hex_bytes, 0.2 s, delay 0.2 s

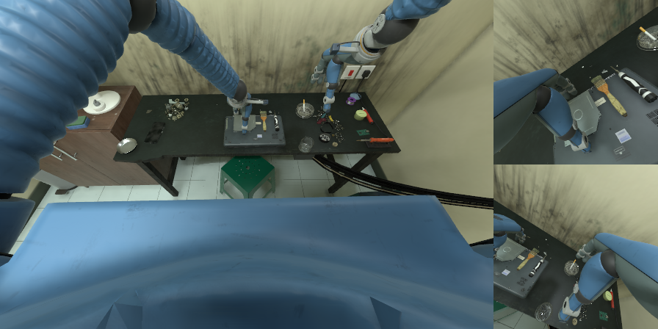R 313 437 616, 0 100 0, -2 0 100, 154, tips 26 -17 196, 37 167 199, 7 168 200, -22 168 194. L -13 682 707, 0 100 -3, 0 -3 -100, 142, tips 26 9 198, 42 -159 200, 11 -158 199, -18 -65 106. Camera 1486, 0 86 51, 100 0 0

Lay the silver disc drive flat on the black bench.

8008008008008008000008008008008008008008008008008008008007F9805821800800800137800800800800800800800800800800800800
